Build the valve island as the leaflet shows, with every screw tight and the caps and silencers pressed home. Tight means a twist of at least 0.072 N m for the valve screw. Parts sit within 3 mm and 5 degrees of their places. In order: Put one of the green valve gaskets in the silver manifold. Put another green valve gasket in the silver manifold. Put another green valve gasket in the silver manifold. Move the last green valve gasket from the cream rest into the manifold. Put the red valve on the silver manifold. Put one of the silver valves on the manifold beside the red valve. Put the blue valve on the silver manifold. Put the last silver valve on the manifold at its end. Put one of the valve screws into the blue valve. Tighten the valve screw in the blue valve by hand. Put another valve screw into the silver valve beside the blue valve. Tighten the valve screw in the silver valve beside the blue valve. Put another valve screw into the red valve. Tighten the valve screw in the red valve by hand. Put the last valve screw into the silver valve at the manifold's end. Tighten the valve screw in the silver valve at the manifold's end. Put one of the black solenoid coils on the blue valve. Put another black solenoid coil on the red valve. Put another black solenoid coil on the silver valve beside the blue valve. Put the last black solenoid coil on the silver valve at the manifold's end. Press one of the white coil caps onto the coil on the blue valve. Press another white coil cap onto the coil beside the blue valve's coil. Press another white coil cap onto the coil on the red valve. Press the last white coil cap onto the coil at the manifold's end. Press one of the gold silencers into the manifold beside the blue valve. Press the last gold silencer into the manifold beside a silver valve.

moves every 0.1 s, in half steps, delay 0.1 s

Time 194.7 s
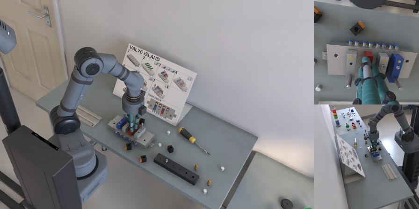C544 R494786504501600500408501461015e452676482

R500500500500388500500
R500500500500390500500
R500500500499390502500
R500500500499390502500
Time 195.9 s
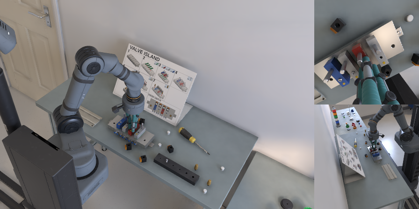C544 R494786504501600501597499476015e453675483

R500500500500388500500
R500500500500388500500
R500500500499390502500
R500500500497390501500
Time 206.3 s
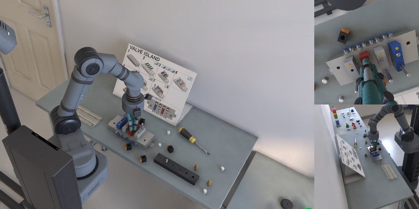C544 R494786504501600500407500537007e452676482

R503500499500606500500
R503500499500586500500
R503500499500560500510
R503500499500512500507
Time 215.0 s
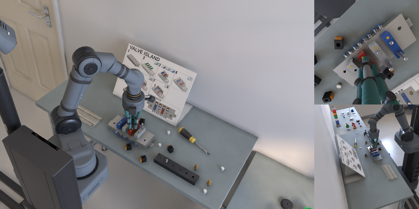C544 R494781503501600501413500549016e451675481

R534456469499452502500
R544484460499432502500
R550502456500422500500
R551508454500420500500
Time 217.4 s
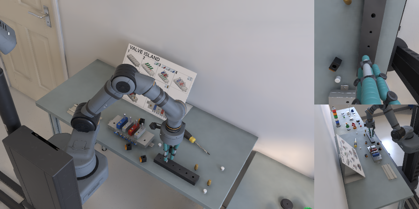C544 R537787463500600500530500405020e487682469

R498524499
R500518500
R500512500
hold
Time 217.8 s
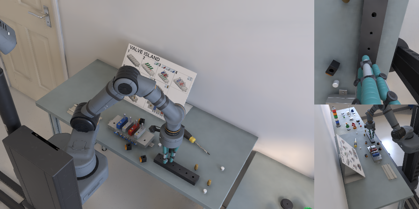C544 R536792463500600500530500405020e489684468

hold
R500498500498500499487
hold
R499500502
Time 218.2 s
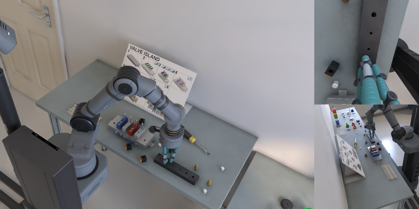C544 R536792463501600499530499405017e489684468

hold
hold
hold
R500500500500500500497
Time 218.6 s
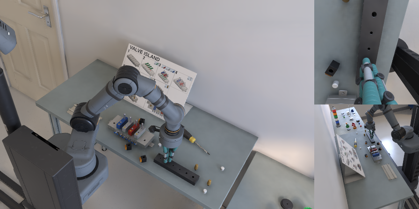C544 R536792463501600499530499405008e488684469

hold
hold
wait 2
R500486500
R500468500
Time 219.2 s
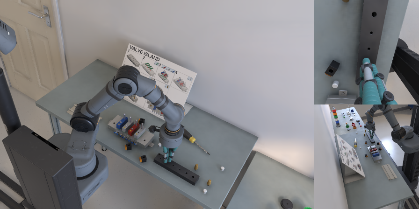C544 R536792463501600499530499405008e488684469

R500458500
R499454502500496500500
R489452511502474501500
R478454521502450501500
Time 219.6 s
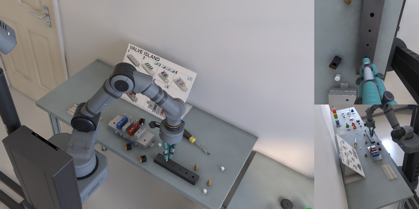C544 R536782464501600499533499406008e483679469

R470466531500432500500
R466476536499422502500
R463484537499418502500
R463488537499418502500
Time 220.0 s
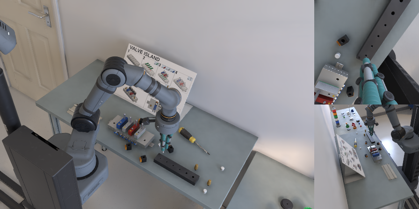C544 R530776470501600500571499430008e477676472

R463490537500418500500
R461492538500418500500
R461492538499420502500
R463492537499418502500
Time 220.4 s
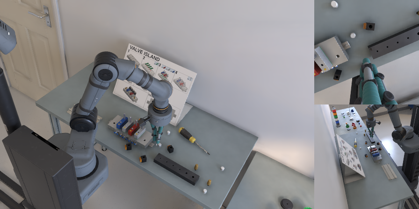C544 R522773478502600500599498484008e468674474

R465492538499418502500
R463492539501420503500
R461490538502420501500
R461492538500418500500
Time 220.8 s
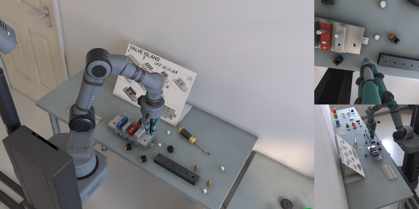C544 R514772486501600500590499544008e461672477

R463496537500418500500e467504508
R463500537499422502500e475504509
R465508533499432502500
R473518528500444500500
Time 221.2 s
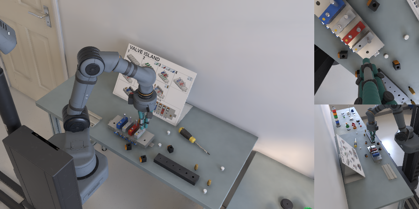C544 R504771495501600500542500591008e454672479

R484524519502464501500
R491524507502486501500
R497514501500496500500
R500504500500500500500
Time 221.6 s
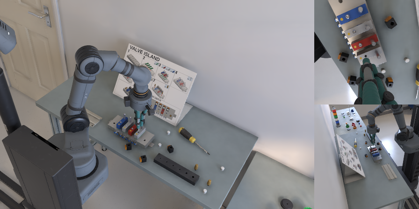C544 R501776499500600500521500598008e454672480

hold
R500500500
hold
R500504500
R500508500
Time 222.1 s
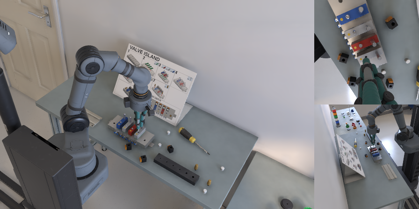C544 R501776499501600500521500598008e454672480

R500510500
R500510500
R500510500
R500510500
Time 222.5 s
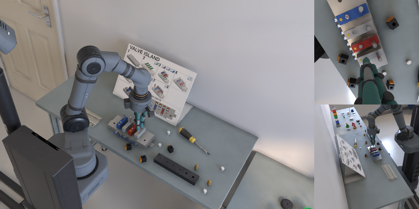C544 R501778499501600500521500598008e455673480

R500510500
R500510500
R500510500
R500510500
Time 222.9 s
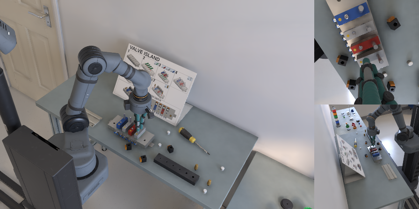C544 R501780499500600500521500598008e456673481

R500510500
R500510500
R500510500
R500510500
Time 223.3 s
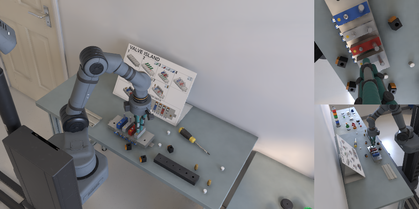C544 R501782499501600500521500598008e457674481

R500510500
R500510500
R500510500
R500510500
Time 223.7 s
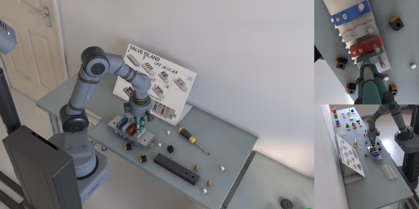C544 R501784499501600500521500598008e458674482

hold
hold
hold
hold
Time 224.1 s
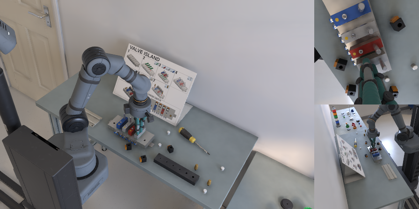C544 R501786499501600500521500598008e459674482

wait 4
R500500500500522500500
R500500500500548500500
R500500500500576500500
R500500500500596500500
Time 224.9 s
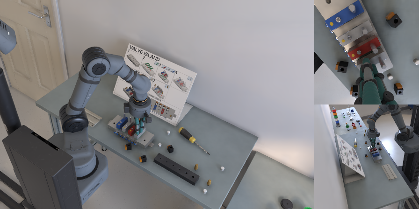C544 R501786499500600500544500590008e459675482

R500500500500606500500
R500500500500608500500
R500500500500608500500
R500500500500608500500
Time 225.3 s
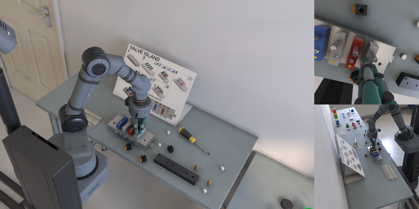C544 R501786499501600500591499541008e459675482

R500500500500608500500
R500500500500606500500
R500500500500606500500
R500500500500608500500
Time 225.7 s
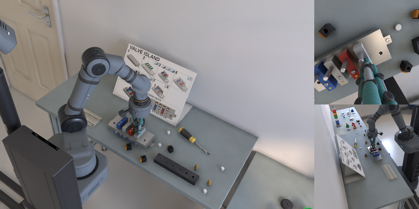C544 R501786499500600500593500462008e459675482

R500500500500608500500
R500500500501608498500
R500500500501608498500e494506500
R500500500500608500500
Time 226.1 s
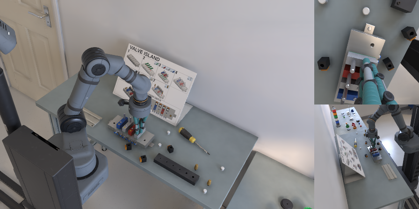C544 R501786499501600500536500407008e458675482

R500500500500608500500
R500500500500608500500
R500500500500606500500
R500500500500606500500
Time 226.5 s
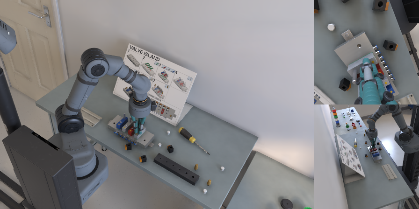C544 R501786499501600500448500414008e458676482

R500500500500608500500
R500500500500608500500
R500500500500608500500
R500500500500608500500
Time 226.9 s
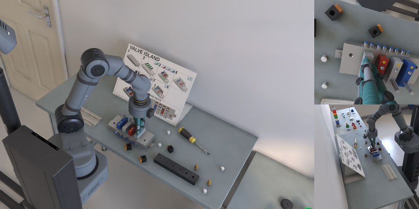C544 R501786499500600500405501469008e458676482

R500500500500608500500e495506496
R500500500500606500500
R500500500500606500500
R500498500500604500500
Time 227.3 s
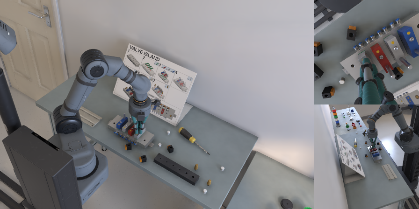C544 R501786499501600500412500547008e457677481

R500498500500586500500
R500498500500560500506
R500498500500512500500
R500500500500462500500
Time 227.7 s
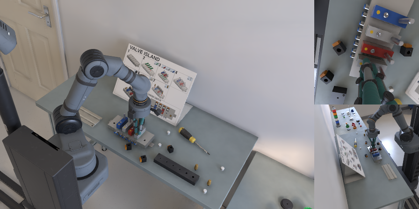C544 R501786499501600500457500590010e457677481

R500502500500424500500
R500500500500400500500
R500500500498390499500
R500500500500390500500
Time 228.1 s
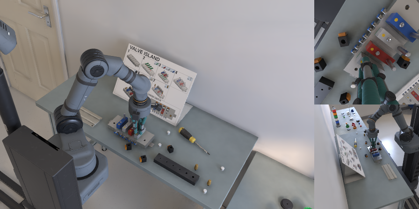C544 R501786499501600500420500560014e457676481

R500500500500390500500
R501500498500388500500e498504499
R500500500500388500500
R500500500500390500500
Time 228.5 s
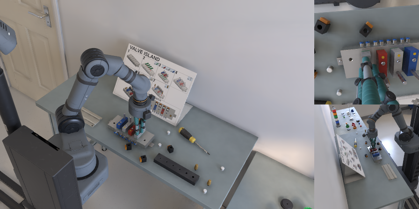C544 R501786499501600500405501470014e457677481

R500500500500390500500
R500500500499390502500
R500500500499390502500
R500500500500390500500
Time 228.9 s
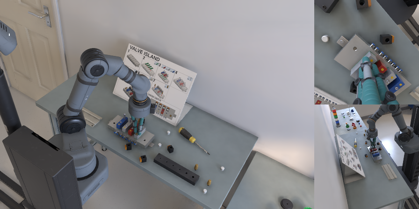C544 R501786499501600500448500414014e458676481

R500500500500390500500
R500500500500390500500
R500500500500388500500e499504502
R500500500499390502500
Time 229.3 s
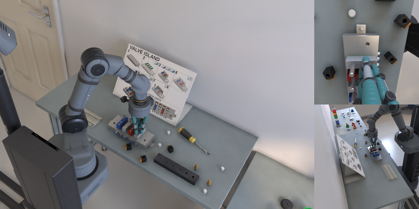C544 R501786499501600500529500404014e458675482

R498500499500390500500
R500502500500390500500
R502500501500390500500
R500500500500388500500
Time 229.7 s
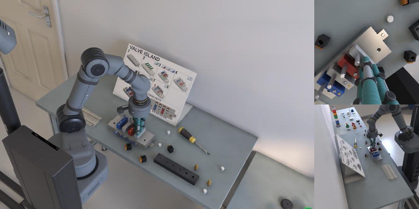C544 R501786499501600500590499457014e458675482

R500500500500388500500
R500500500500390500500
R500500500498390499500
R500500500498390499500
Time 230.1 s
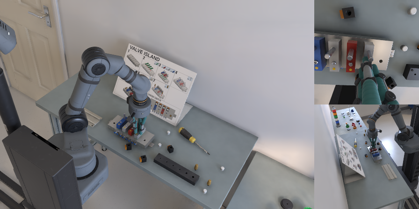C544 R501786499501600501592499538014e459674482

R500500500499390502500e500500500
R500500500499394502500
R500500500500412500500
R500500500500436500500
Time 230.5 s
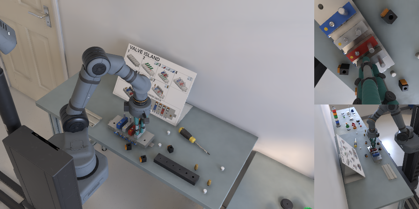C544 R501786499500600500535500594014e459674482

R500500500500466500500
hold
hold
R500500500500524500486
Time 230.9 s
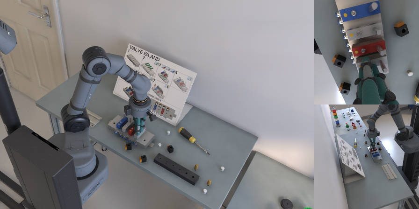C544 R501786499501600500505500600014e459674482

R500500500500552500500
R500500500500580500500
R500500500500598500500
R500500500500608500500
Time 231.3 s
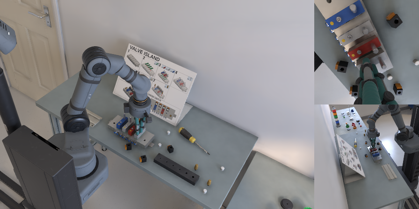C544 R501786499501600500548500588009e459674482

R500500500500610500500
R500500500500612500500
R500500500500610500500
R500500500500610500500
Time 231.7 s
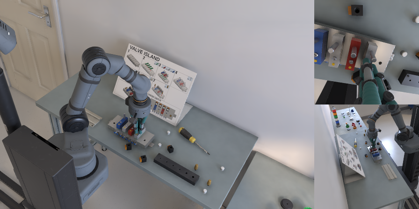C544 R501786499501600500594499533008e459675482

R500500500500610500500e490506498
R500500500501610498500
R500500500501612498500
R500500500500610500500
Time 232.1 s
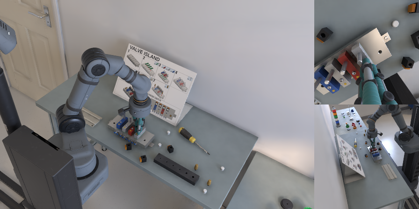C544 R501786499501600500588499453008e458676482

R500498500500610500500
R500498500500610500500
R501498498501610498500
R501498498501612498500
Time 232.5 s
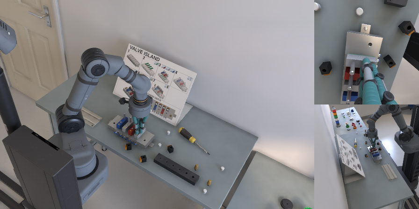C544 R501786499500600500514500401008e458676482

R500498500500612500500
R500498500500610500500
R500498500501610498500
R501498498501610498500
